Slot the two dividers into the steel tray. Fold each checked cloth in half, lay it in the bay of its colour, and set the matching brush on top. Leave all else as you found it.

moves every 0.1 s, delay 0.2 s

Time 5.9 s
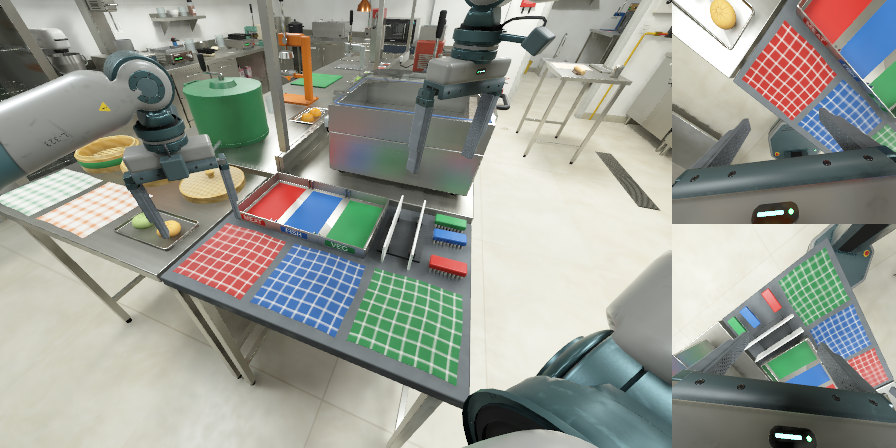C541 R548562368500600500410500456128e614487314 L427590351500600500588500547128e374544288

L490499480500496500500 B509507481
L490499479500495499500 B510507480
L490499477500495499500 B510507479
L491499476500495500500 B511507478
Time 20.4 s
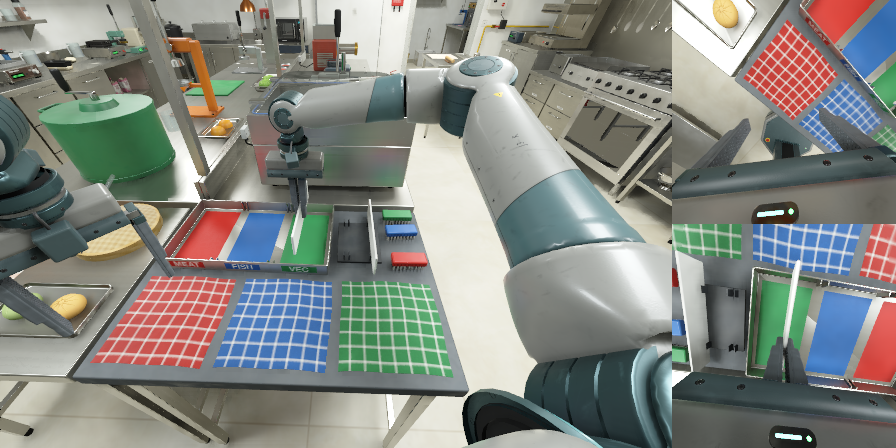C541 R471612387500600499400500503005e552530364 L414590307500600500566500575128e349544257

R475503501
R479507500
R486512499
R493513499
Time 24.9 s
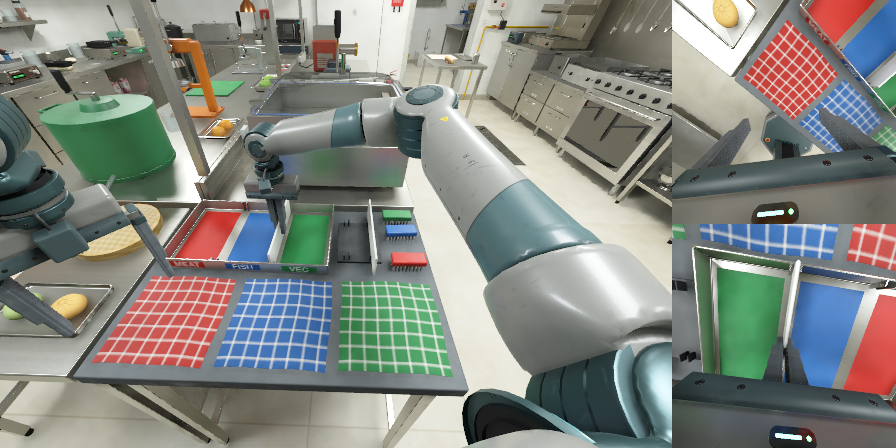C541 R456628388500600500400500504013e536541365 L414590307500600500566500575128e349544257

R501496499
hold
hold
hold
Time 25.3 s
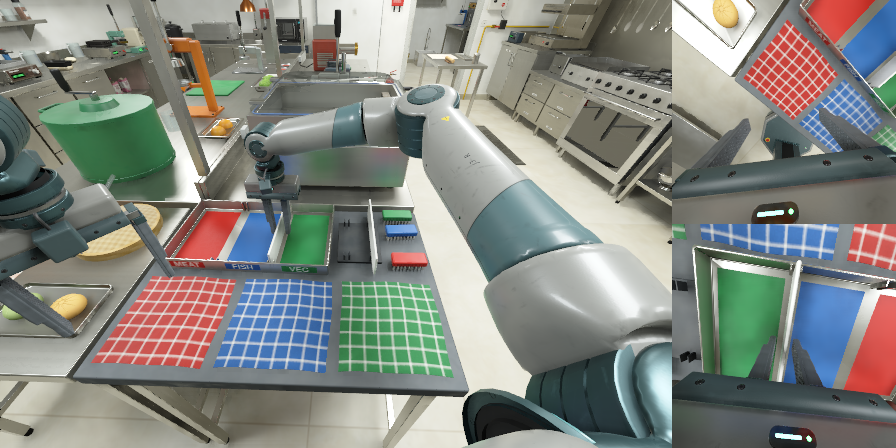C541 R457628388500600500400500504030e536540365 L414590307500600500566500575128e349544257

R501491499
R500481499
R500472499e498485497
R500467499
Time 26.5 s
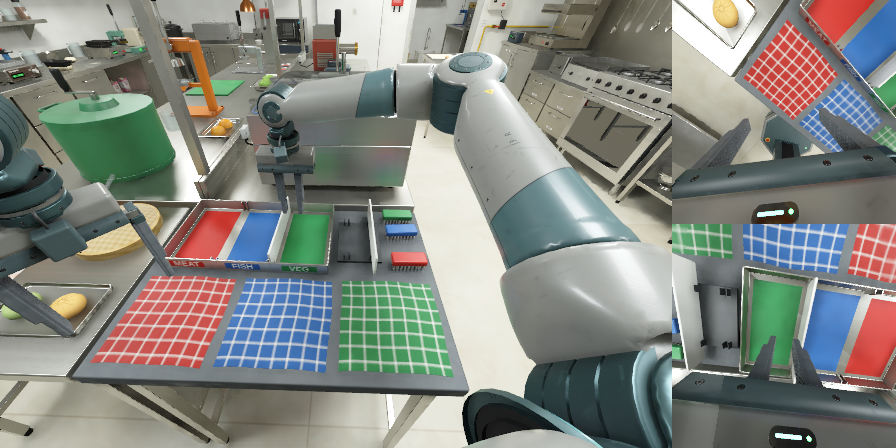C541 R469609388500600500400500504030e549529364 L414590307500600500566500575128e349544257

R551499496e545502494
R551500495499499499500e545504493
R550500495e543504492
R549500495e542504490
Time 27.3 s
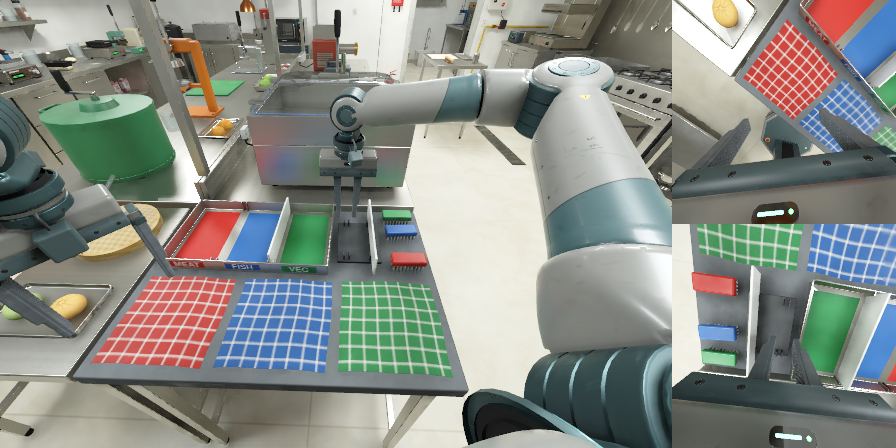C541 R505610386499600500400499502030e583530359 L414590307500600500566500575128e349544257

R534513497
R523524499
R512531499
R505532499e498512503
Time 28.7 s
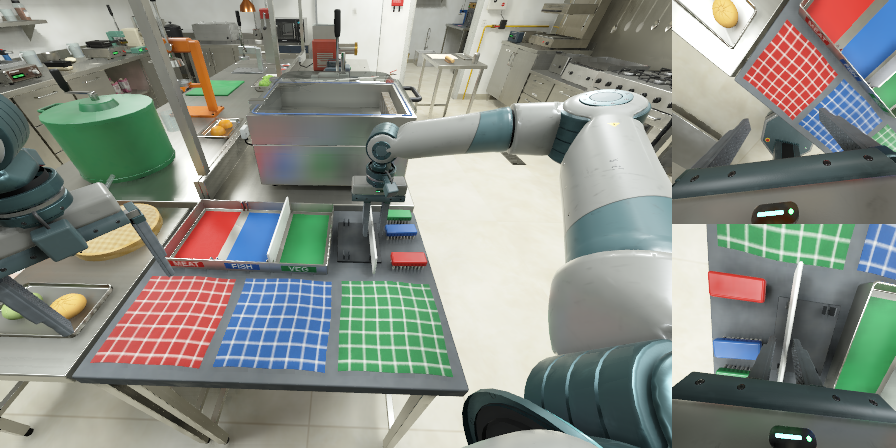C541 R522627385500600500400500501030e599539354 L413589307500600500566500575128e349544257

hold
hold
hold
R500499498500500500470
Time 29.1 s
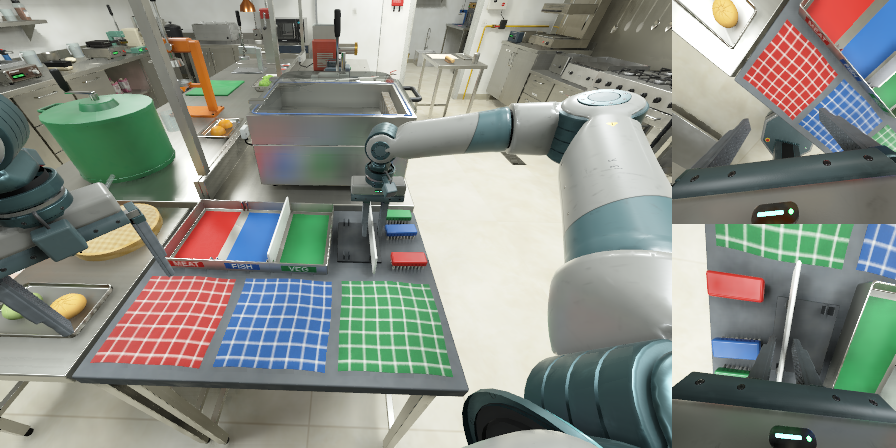C541 R521627385500600500400500501030e599539354 L413589307500600500566500575128e349544257

hold
hold
R500499499
hold
hold
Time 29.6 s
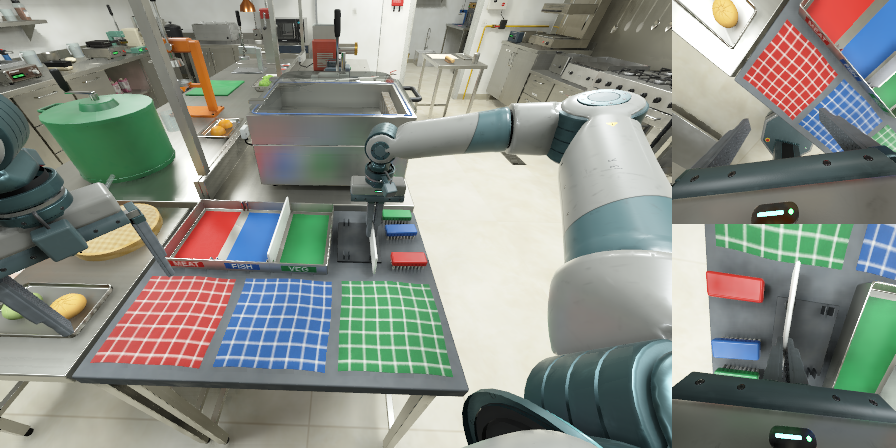C541 R521627385500600500400500501005e599539354 L413589307500600500566500575128e349544257

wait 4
R500490499
R500481499
R500473499
R499470499
R497468499e495485500
R493467499
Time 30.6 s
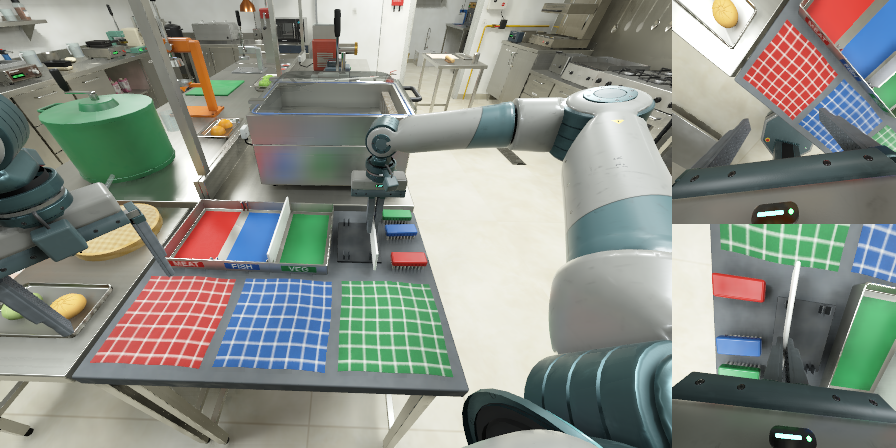C541 R521622385500600500400500501005e599538354 L413589307500600500566500575128e349544257

R484469500
R474474500
R465482501
R460490501
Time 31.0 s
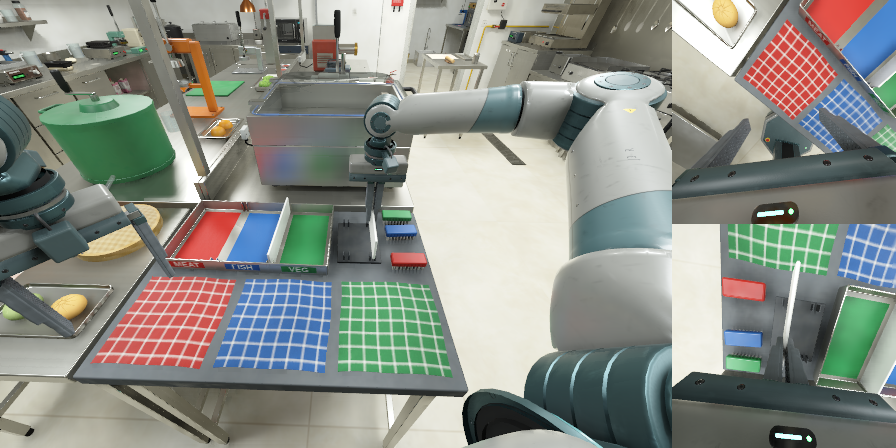C541 R519611385499600500400499501005e598533354 L413590307500600500566500575128e348544257

R457496502e457493515
R454498502e454494514
R452499502e452495513
R451499501501501500500
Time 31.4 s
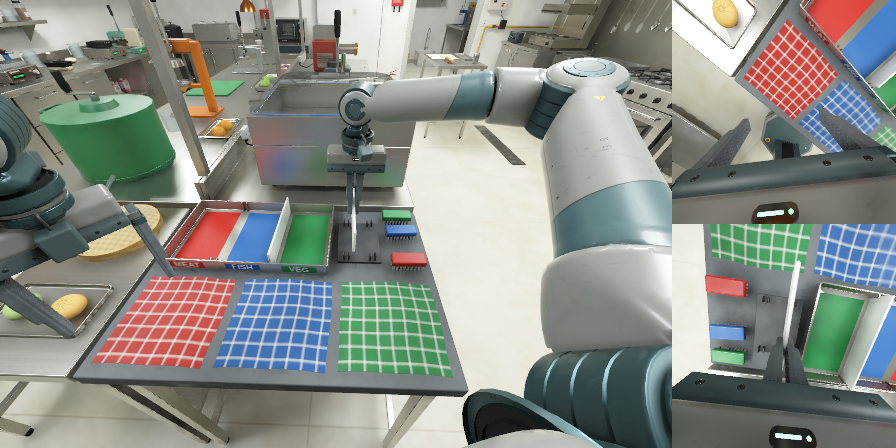C541 R503607386500600500400500501005e581528359 L413590307500600500566500575128e349544257

R451499501
R451499501
R450499501
R450498501
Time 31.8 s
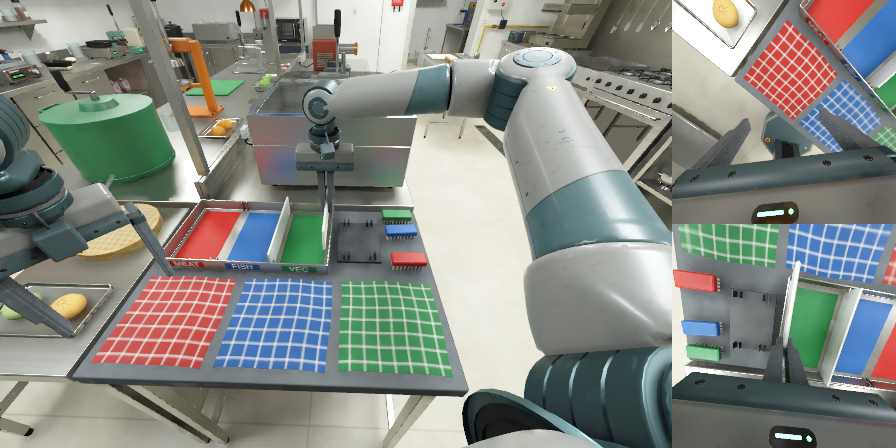C541 R488607387501600500400501502005e568527362 L414590307500600500566500575128e349544257

R450498501e448501503
R450499502e448502500
R451499502500501501500e448504498
R451499502e448507497
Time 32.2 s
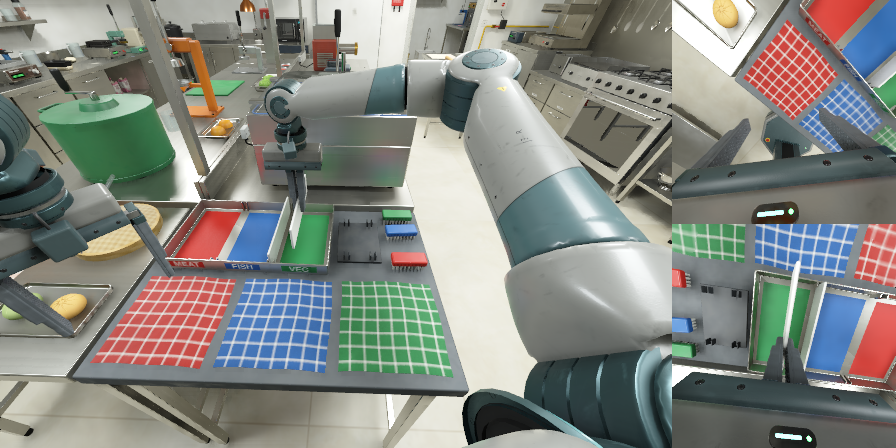C541 R470607387501600500400501502005e551528363 L414590307500600500566500575128e349544257

R452499503e448508495
R452500502
R454501501
R456499500
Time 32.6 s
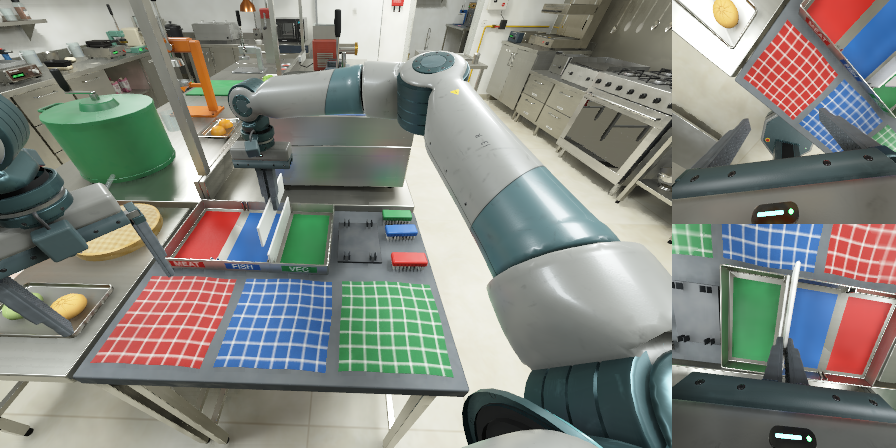C541 R452607388500600499400500503005e532529362 L414590307500600500566500575128e349544257

R458498500
R460498501
R463502501
R467508501
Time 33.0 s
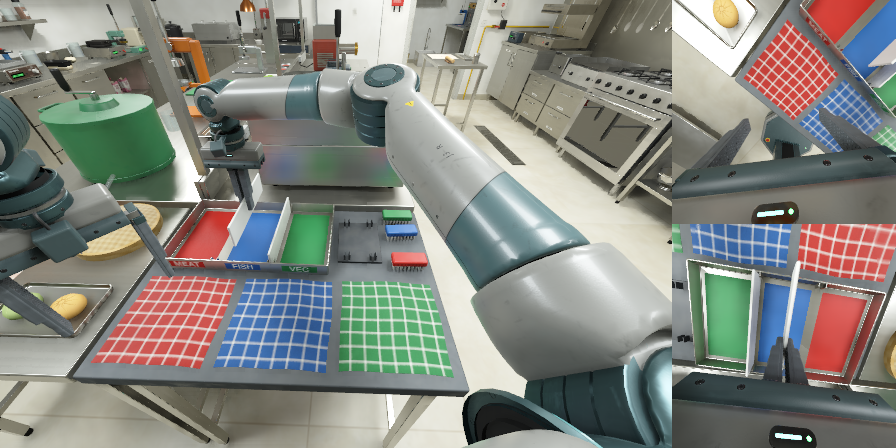C541 R435607388500600499400500503005e515533358 L414590307500600500566500575128e349544257

R475514501
R483520501
R491522501e483515492
R497521500
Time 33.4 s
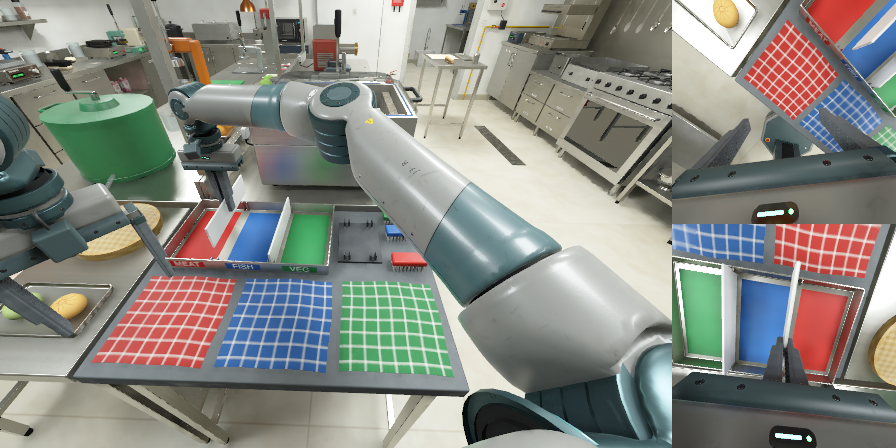C541 R423610389500600499400500503005e500538352 L414590307500600500566500575128e349544257

R500513499
hold
hold
hold
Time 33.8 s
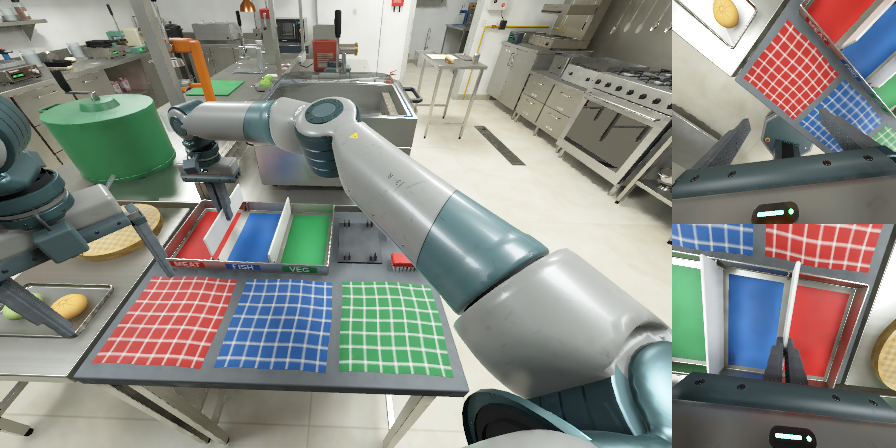C541 R420618389500600500400500503005e496542351 L414590307500600500566500575128e349544257

hold
hold
R503499499
R504499499
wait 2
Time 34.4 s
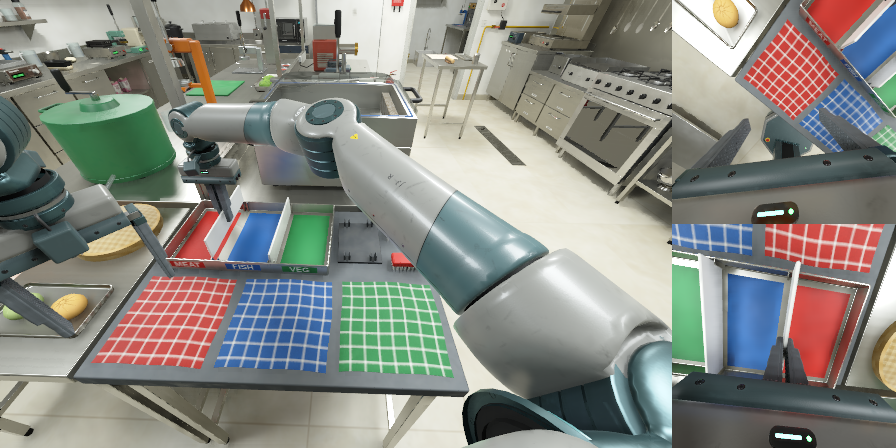C541 R420618389500600500400500503005e496543351 L414590307500600500566500575128e349544257

R502498499
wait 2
R503500499501501500500
R503501500501502500500
R503502500
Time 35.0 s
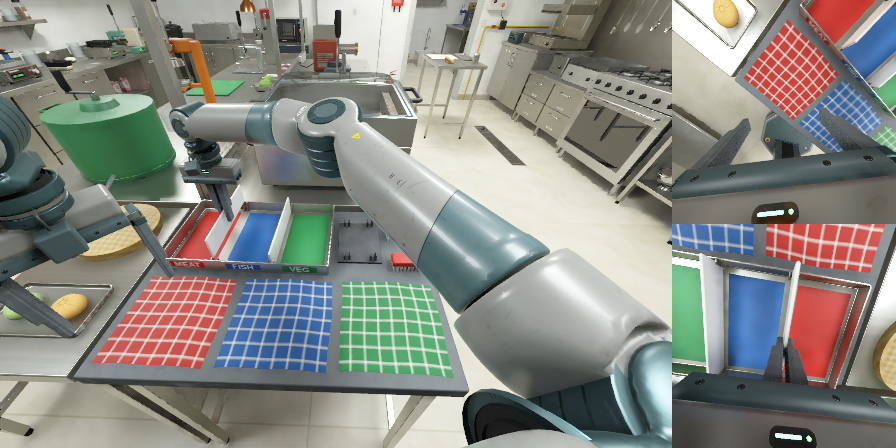C541 R420618389500600500400500503005e497542351 L414590307500600500566500575128e349544257

R501503500
R501505499
R501507499
R502508499
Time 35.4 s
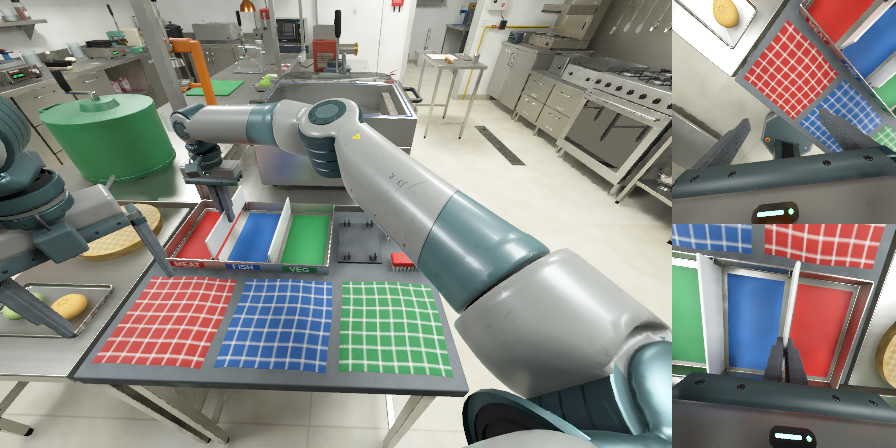C541 R420619390500600500400500505005e497543351 L414590307500600500566500575128e349544257

R502508499
R501508499
R501508499
R501508499
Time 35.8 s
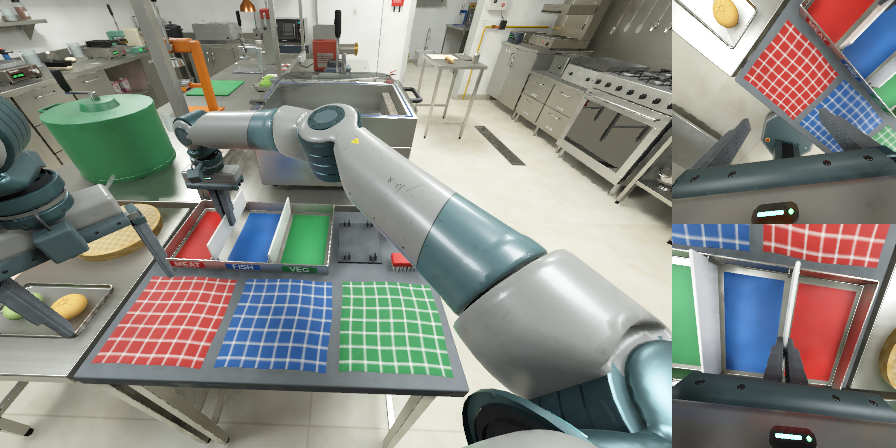C541 R420623389500600500400500505005e497545351 L414590307500600500566500575128e349544257

R502508499
R502508500
R502507500
R502506499
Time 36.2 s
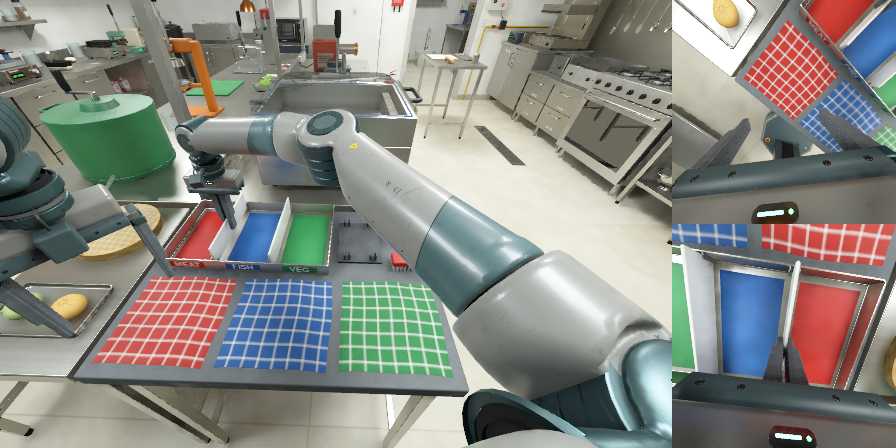C541 R420626389500600500400500505005e496547351 L414590307500600500566500575128e349544257

R502504499
R502503499
R502503499
hold
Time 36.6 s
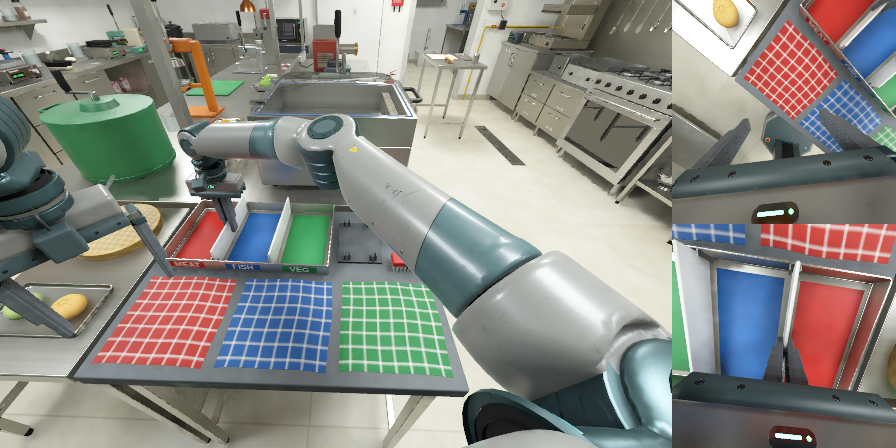C541 R420628390500600500400500505005e496549352 L414590307500600500566500575128e349544257

R502504499
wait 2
R502502499
R502501500500500500525
R502500500
R502498500
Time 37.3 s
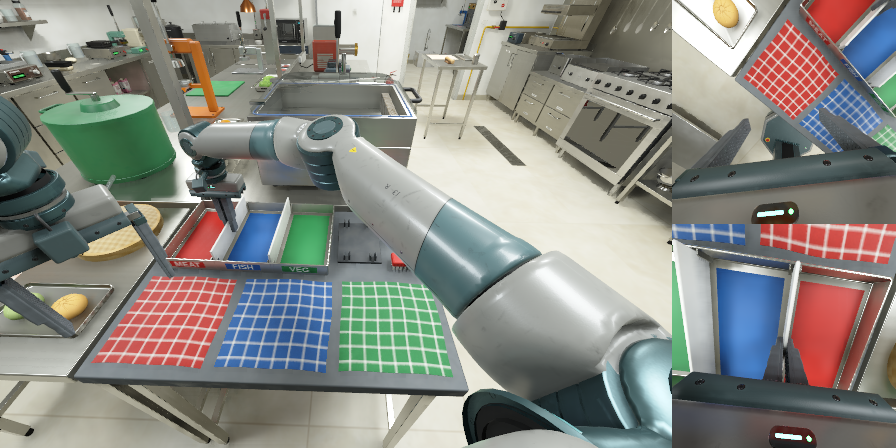C541 R420628390500600500400500505005e496549352 L414590307500600500566500575128e349544257

R502496499
R502496498
hold
hold
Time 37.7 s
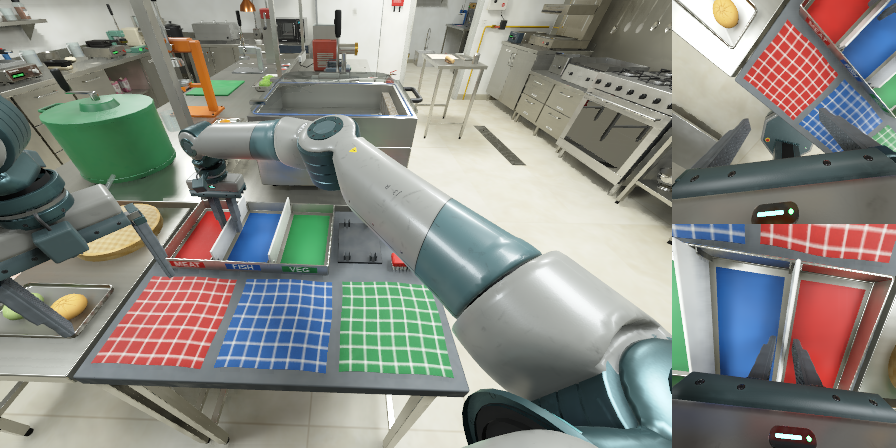C541 R420628390500600500400500505030e496549352 L414590307500600500566500575128e349544257

hold
R502493499 L503499499
R502486499 L505499499e501496501
R502481499 L507500499500502500500e502492501
R502480499 L509500499500504500500e502491502
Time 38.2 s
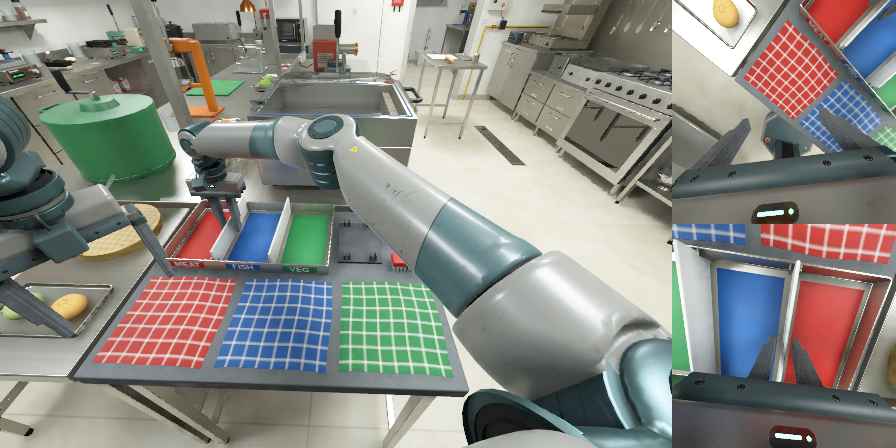C541 R420628390500600500400500505030e497548352 L414590307500600500566500575128e349544257

R502478498500498500500 L511500498500506500500e504494505
R502476498500494500500 L513501498500507500492
R502475498500488500500 L516502498500508500500
R503475498500482500500e497488497 L518502498500508500492
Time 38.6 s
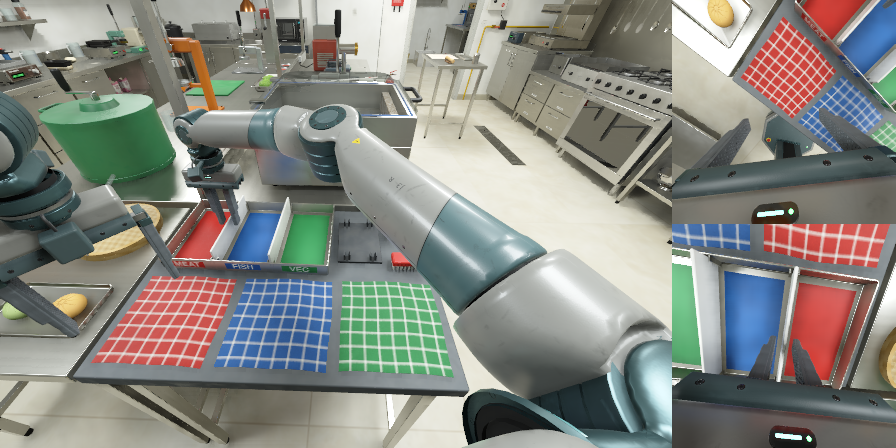C541 R420621390500600500400500504030e497544352 L416590307500600500569500572128e350541258

R508475496500479500500e503486501 L520502498500508500500
R513476494500478500500e512485504 L522502498500508500494
R520482491500478500500e522487509 L524503497500508500500
R525487489500477500500 L526504498500508500494
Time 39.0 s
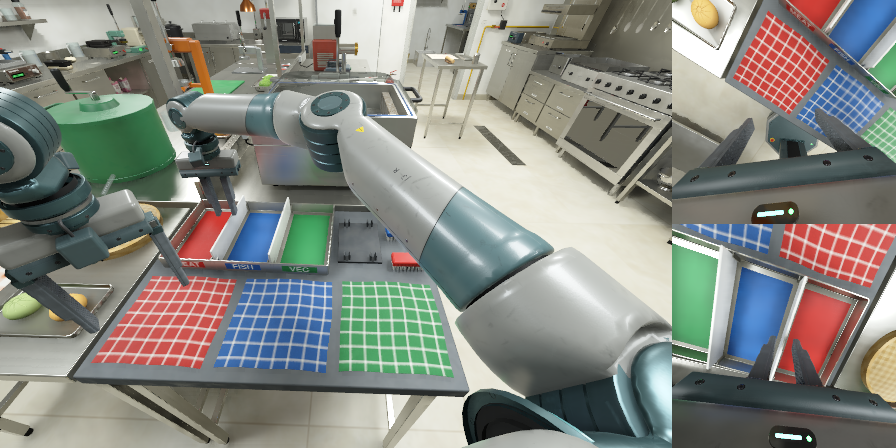C541 R421612389500600500401500485030e498539352 L422591306500600500576500565114e353540262

R528494486499477500500 L528505498500507500500
R530498485499477500500 L529506498500508500494
R531500485499478500500 L531506498500508500500
R532500485500478500504 L532506498500508500494
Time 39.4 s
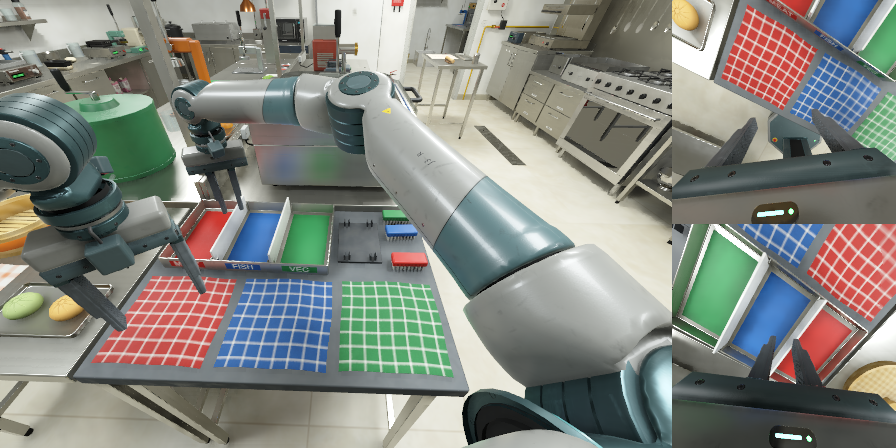C541 R429607386500600501409500458030e509534356 L430593306500600500582500557102e357541269

R532500484500478500500e533497509 L533506497500508500500
R533500484499477500500e532497508 L534505496500508500494
R533500484499477499500 L535505496500508499500
R533500484499478499500 L536505496500508499494
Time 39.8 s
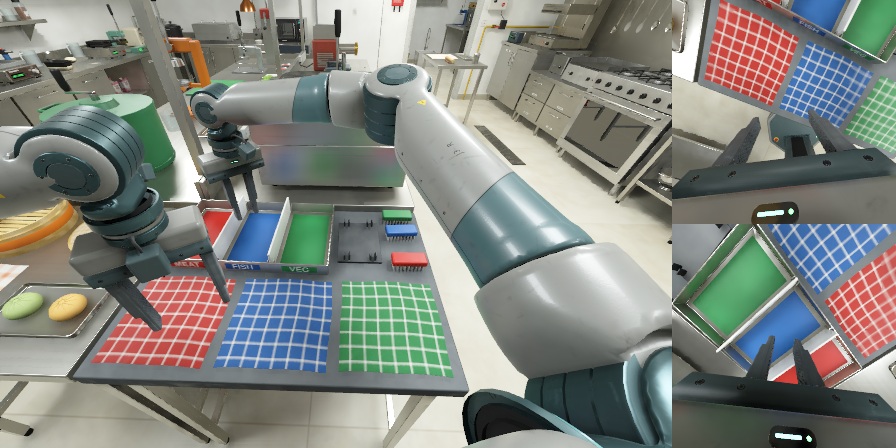C541 R440607381499600501425500434034e523532360 L441595305499600500587501549090e364541277

R533501483500478500500 L537506496500508499500
R534501482500478500503 L537506495501508500494
R536500482500477500500 L538506495501508500500e531500524
R536500482499477499504 L539507496500508500494
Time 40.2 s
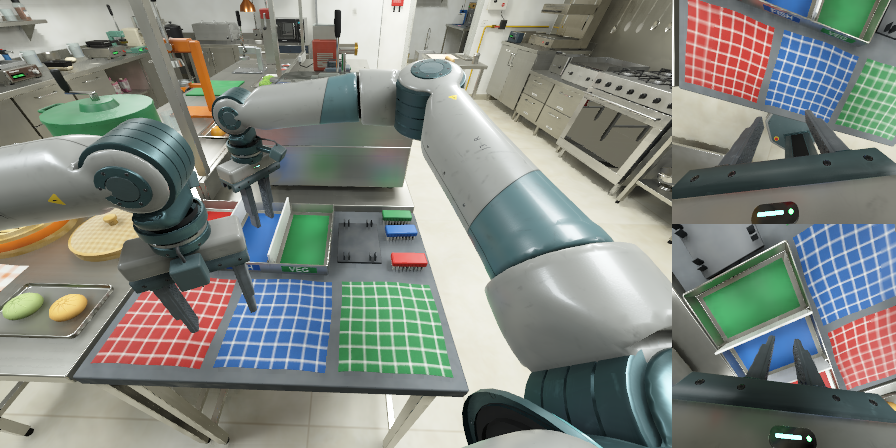C541 R451608375500600500446500416034e535531363 L454598305500600500592500540078e373542287

R535500482499478499500 L539506497500508500500
R534501482499478499500 L539506497500508499494
R534501482499478499500e532502499 L539505496500508499500
R535501482500477500504e532501498 L539505496500508499494
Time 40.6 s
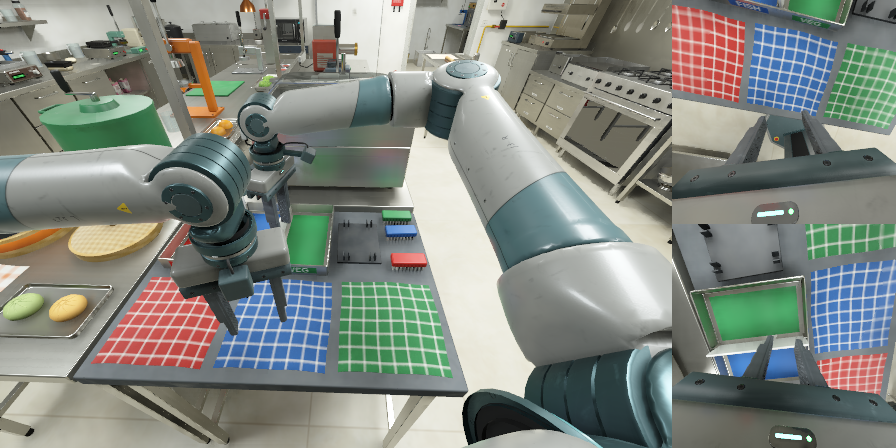C541 R464609370499600500473500404039e548532364 L468601304499600500595501530066e385542296

R535501482500478500500 L539506495500508500500
R536500482500478500500 L539507496501508500494
R535500483499478499500 L538508496501508500500
R534500483499477499500 L537508496500508499500
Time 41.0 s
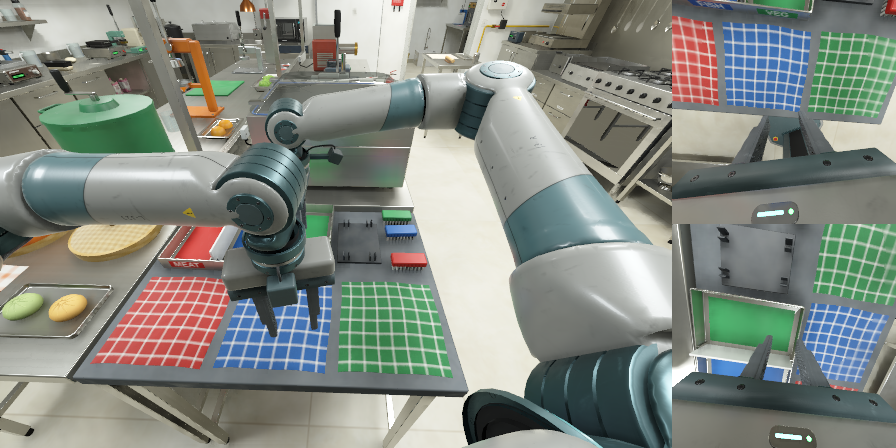C541 R477609364499600500501500400043e561532364 L482603303500600500598500520054e398543304

R532500483500477499500 L537507496500507499500
R532501483500478500505 L536507496500507499500
R532501482500478500500 L536508497501508500500
R532500482500478499500 L535510499501508500503
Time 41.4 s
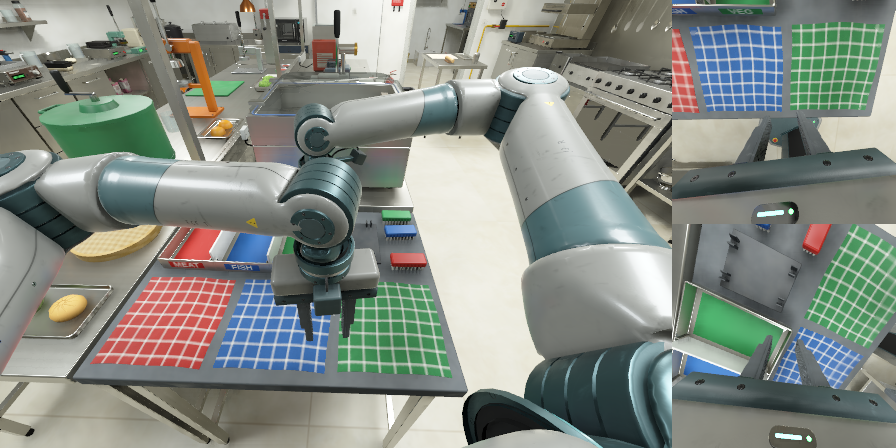C541 R490610357500600500533500405043e576534361 L497606302500600500600500510048e415545310

R532500483500478499500e530503490 L533512500500508500500
R532501483500478499500e531503489 L531512501500507499500
R532501483499478500500e532505487 L529513502
R531501483499477499503 L527514504501502499503
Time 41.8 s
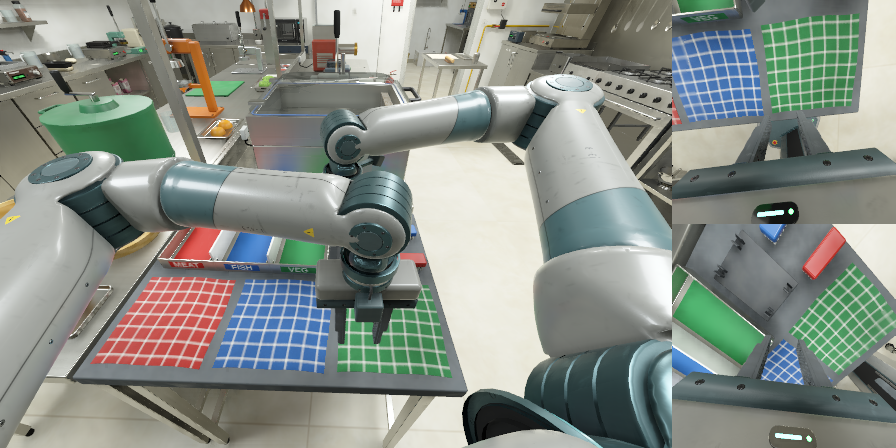C541 R501610353500600501554501416048e585535359 L508610302499600500600501501048e425547313

R530501484500477499500 L525515505501501500496
R529503484500478500494 L523516506
R527506485500478500500 L519517505
R526510485500478500500 L516519504
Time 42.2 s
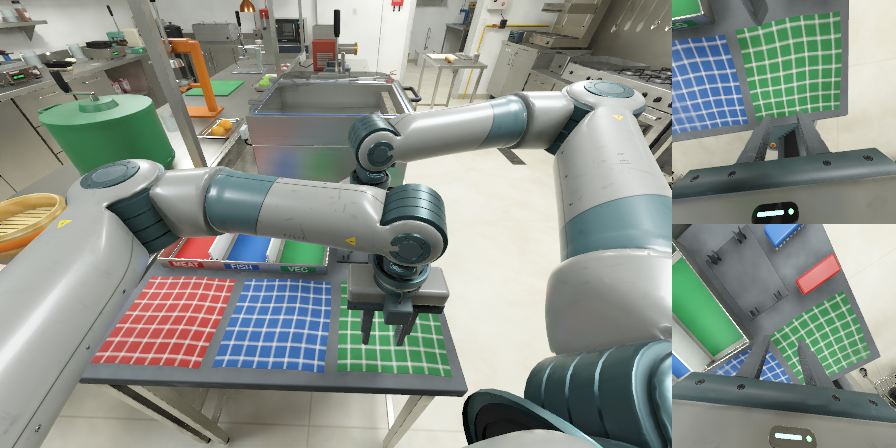C541 R512611347500600500576500435051e596537355 L519615304500600500600500497047e435550314

R522514487500478499500 L512519504
R519517488500478499500 L508520503500500499500
R514520491500478499500 L504519501
R511522493500478500500 L501518500
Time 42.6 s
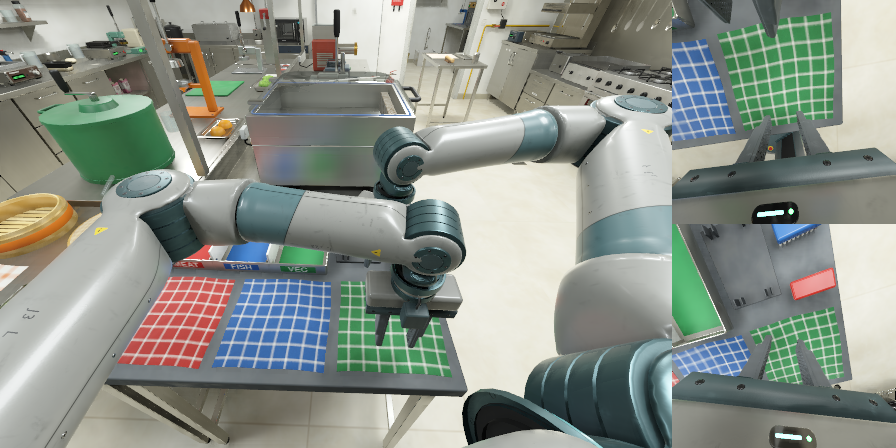C541 R522614343499600500591501458045e606541350 L525622307499600500600501496047e441554314

R508522495500479500500e508510495 L500515499
R506521496500481500500 L500513498
R503520497500487500500 L500510499
R501520497 L500508499
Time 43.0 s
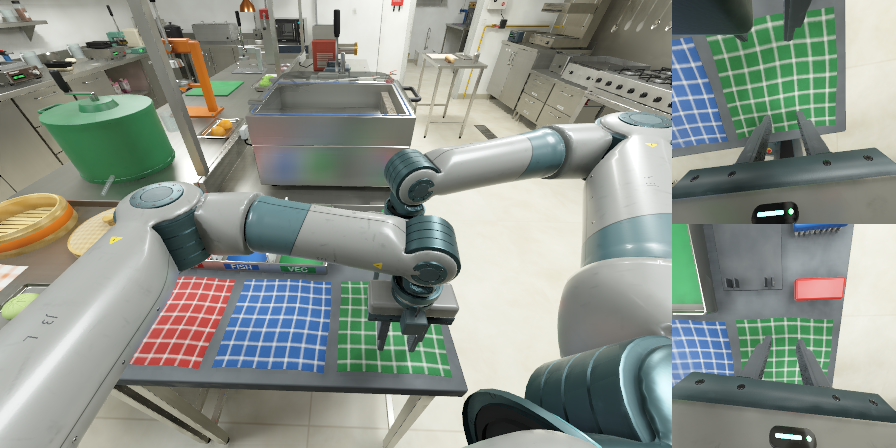C541 R527622340500600500599500485045e610546348 L526628307500600500600500496047e442558314

R500519498 L500506499
R500516499
R500510499
hold
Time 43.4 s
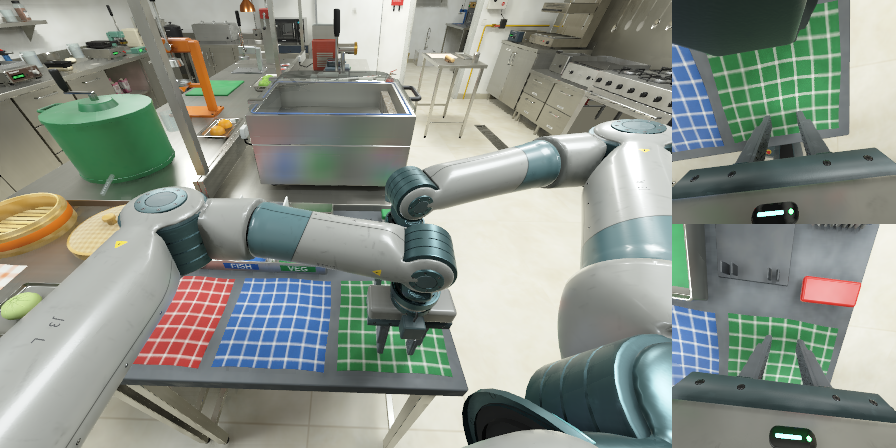C541 R528629340500600500600500497045e611548348 L526631307500600500600500496047e442560314

hold
hold
hold
hold
R499499498 L499499498
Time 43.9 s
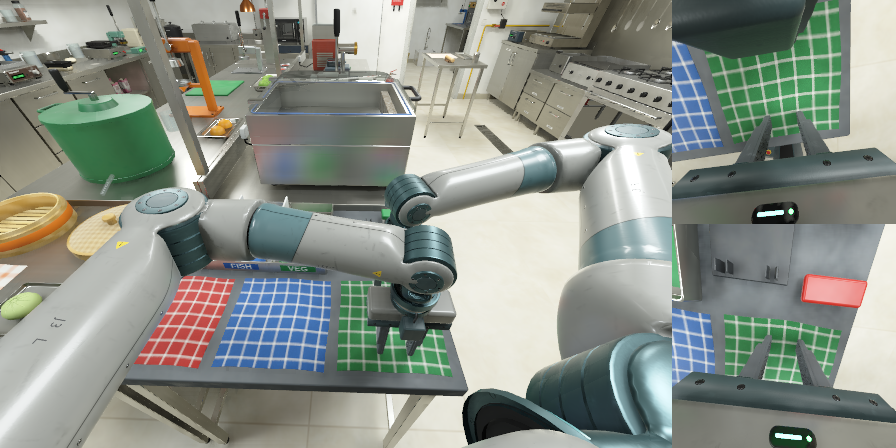C541 R528632340500600500600500496045e610550348 L526632307500600500600500496047e442560314

R497499498
hold
L499499498
R499499499
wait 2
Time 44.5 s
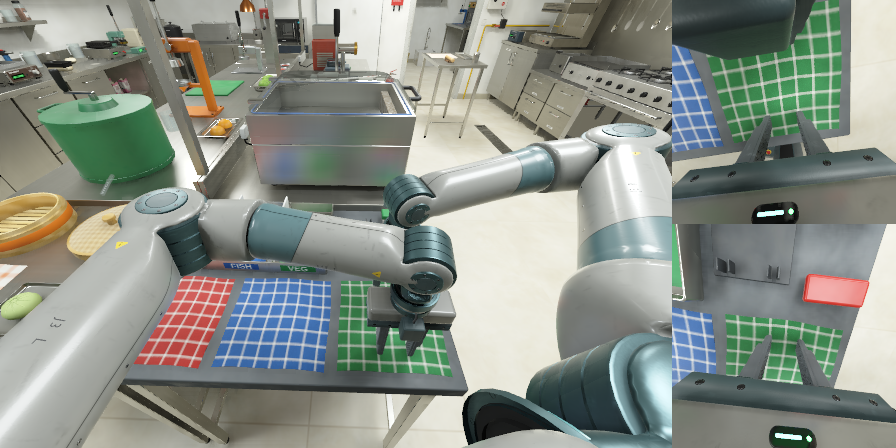C541 R527632340500600500600500496045e610550348 L526632307500600500600500496047e442560314

R500502499 L500502499
R500504499 L499506499
R499506500 L499507499
R499505500 L499506499
R499504500 L500504499
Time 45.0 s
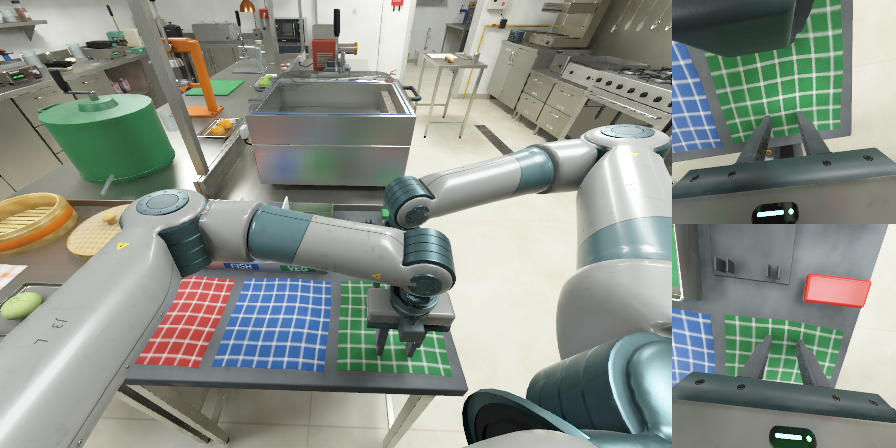C541 R527633340500600500600500496045e610550349 L526633307500600500600500496047e442561314

R499503499 L500503499
L500502499500500500497
L500502499500500500496
hold
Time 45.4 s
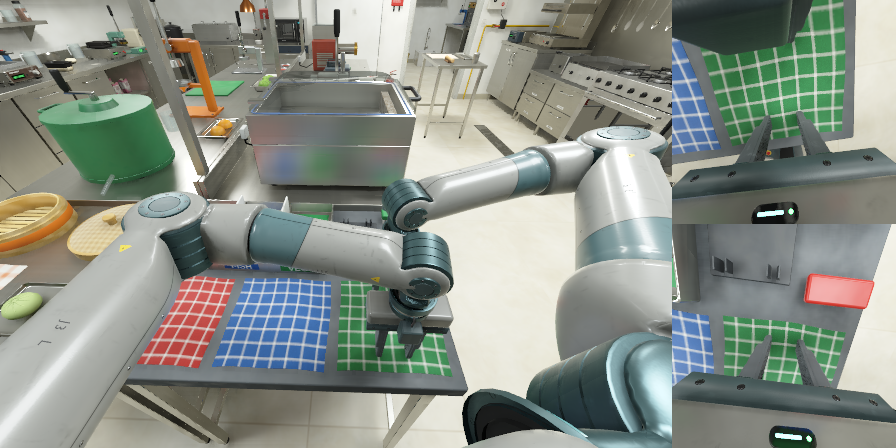C541 R527634340500600500600500496045e609551349 L526634307500600500600500496047e442562314

hold
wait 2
R499502499500500500490 L499502499500500500493
R499502499500500500490
hold
